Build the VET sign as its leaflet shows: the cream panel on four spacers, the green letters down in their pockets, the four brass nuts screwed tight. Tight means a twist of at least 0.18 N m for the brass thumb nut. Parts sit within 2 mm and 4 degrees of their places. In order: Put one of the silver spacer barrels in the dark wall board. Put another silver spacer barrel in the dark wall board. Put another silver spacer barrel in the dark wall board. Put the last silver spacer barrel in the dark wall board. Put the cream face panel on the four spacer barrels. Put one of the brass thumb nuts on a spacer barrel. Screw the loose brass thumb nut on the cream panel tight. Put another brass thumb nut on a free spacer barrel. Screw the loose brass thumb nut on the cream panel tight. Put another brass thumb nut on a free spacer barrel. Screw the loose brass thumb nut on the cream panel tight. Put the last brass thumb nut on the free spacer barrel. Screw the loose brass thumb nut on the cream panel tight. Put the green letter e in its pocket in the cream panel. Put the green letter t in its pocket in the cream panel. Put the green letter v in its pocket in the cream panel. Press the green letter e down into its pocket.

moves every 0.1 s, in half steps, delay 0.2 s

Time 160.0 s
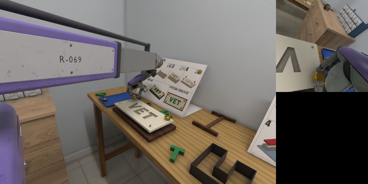C520 R493578443501600499401501517018t513529622i524561623m506562622r492529564l483531556e510524420

R500500500502624500500
R502500498502624498500t504519494
R502500498502624498500
R502500498502624498500
R502500498504620497500
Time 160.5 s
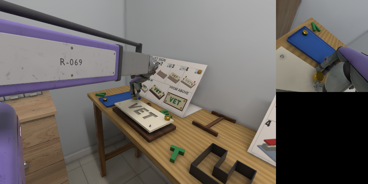C520 R494578443499600498475502597018t514529622i525562623m506562622r492529564l483531556e496523397

R502500498504616497500
R502500498502612498500
R502500498501612496500
R502500498499616496500
R502500498499620496500
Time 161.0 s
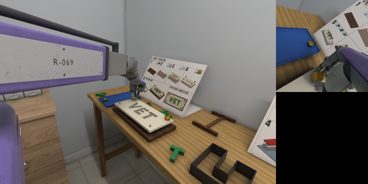C520 R494578443499600499558502582018t514529622i525562623m506562622r492529564l483531556e474523395

R502500498499624496500i497490498
R502500498499624496500
R504500497499626496500
R501500496498624498500
R501500496498626498500
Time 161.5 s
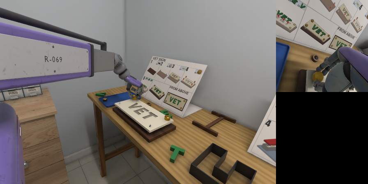C520 R494578442499600501600501493018t514529622i524562623m506562622r492529564l483531556e462524416

R501500496498626500500
R501500496496612501500
R501500496496590501500t504518494i499492498m500494498
R499500496496558501500t502509497i500496499m500497499r500500499
R502500498498530500500t500501500i500501500m500501500r500500501
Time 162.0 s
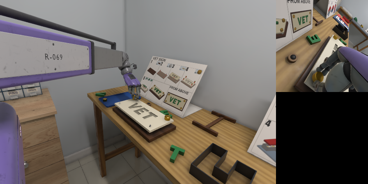C520 R494578442500600500553500415018t514528622i524561623m506561622r492529564l483531556e471524439

R502500498t500499500r499500500
Ri499502500m500501500r500500499
Rt501500500m500501500r500500499
Rt501499500i500502500m500502500
Rt501496500i500506500m500506500r500500501l500500501
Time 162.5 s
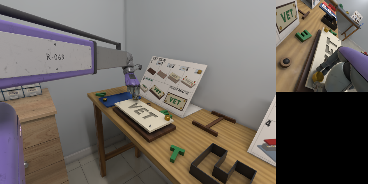C520 R494579442500600500541500409022t513526622i523563623m506563622r492529565l483531557e474525441

Rt502496499i500507500r499501507l500500502
Rt501498500m500505501r499501506l499501507
Rt501501500l500500508
R500496498500484500500r500502507l500501510
R498496500500460500500m500501500r500501507l500501507
